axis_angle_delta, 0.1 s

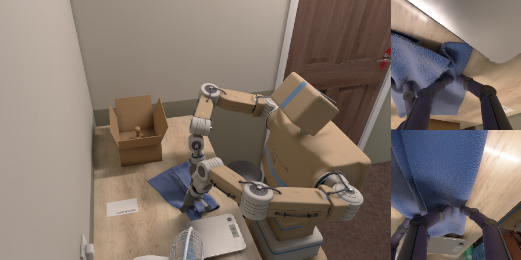R 400 -91 22, -8 30 -95, -97 -23 1, 16, tips 0 -17 144, 0 15 145. L 488 -21 17, 20 -28 -94, 81 59 0, 7, tips 0 12 147, 0 -12 147. Camera 672 838 1071, -20 -78 -59, -97 23 1

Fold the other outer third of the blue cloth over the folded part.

right position: 0.0 0.0 0.0; rotation: 0.32 -0.63 0.70 0.1; gripper: 1.8; thumb: 0.0 0.0 0.1; index: 0.0 0.2 0.1
left position: -0.3 -0.1 -0.3; rotation: 0.26 0.91 -0.32 0.2; gripper: 0.0; thumb: 0.0 -0.3 -0.1; index: 0.0 0.4 0.0
